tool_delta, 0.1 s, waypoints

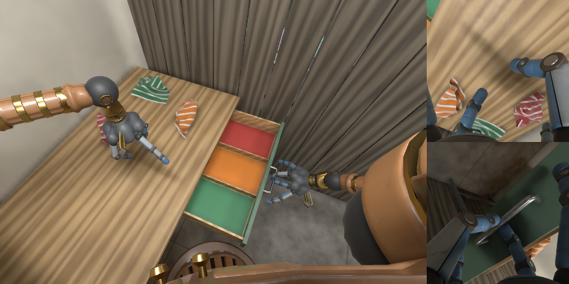R 312 994 408, -65 70 29, -64 -71 28, 5, tips 0 -9 178, 116 0 177, -1 16 178, -116 0 176. L -297 680 416, 0 100 0, -48 0 -88, 63, tips 0 41 179, 146 0 157, 0 -41 179, -146 0 158. Base. Head -15 57. Camera 1729, 0 84 54, 100 0 0

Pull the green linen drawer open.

R502495496500500500495t500522484i501500499m500465475r500500500 L500501500500500499501t500500500i500500500m500500499r500500500 B500500500 E498500
